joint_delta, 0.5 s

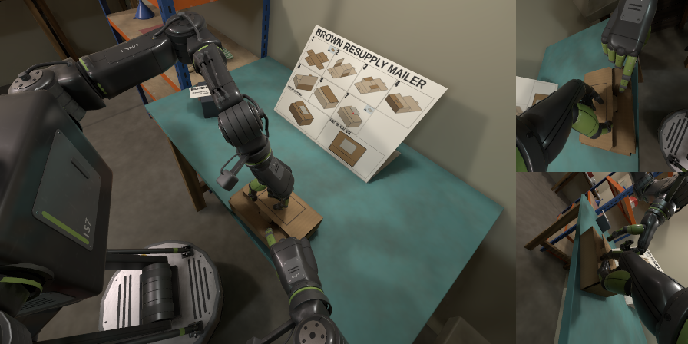R joints 69 63 -78 105 129 -44 -86, 452 -144 50, 31 37 -87, -16 93 34, 0, tips 33 78 94, 32 110 121, 6 40 64, -10 38 59, -22 38 54. L joints 100 21 -96 105 78 -69 54, 434 -24 90, -18 11 -98, -81 54 21, 24, tips 15 -20 124, 14 -75 125, 6 -44 74, -10 -40 66, -21 -39 59. Torso joints 355. Base. Camera 327 -287 591, 18 57 -80, 96 -27 3

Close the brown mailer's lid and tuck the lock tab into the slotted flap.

R507477482483459501514500t500500501i501475505m500499501r500500500l500500500 L493498496502493503505501t500500500i501500501m500500500r500500499l500500500
